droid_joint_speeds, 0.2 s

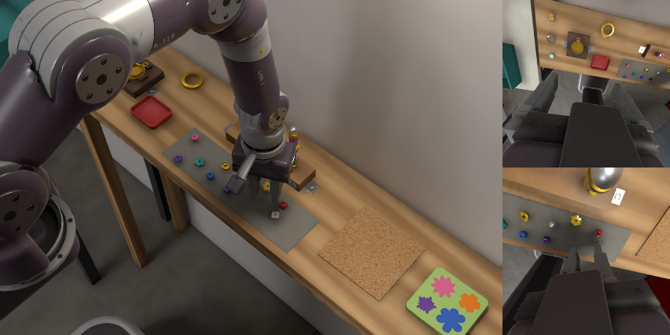R joints 3 58 21 90 1 10 -30, 443 -209 62, 0 0 -100, 44 -90 0, 28. L joints 0 37 11 95 0 37 0, 490 187 258, 0 0 -100, 0 -100 0, 94. Torso joints 906. Base. Camera -2 -655 976, 41 44 -80, 69 -72 -5

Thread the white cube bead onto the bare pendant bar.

[0.24, 0.16, 0.01, -0.12, 0.21, -0.06, -0.93, 0.70, 0.00, 0.00, 0.00, 0.00, 0.00, 0.00, 0.00, 0.00, 0.000, 0.000, 0.000, 0.00]
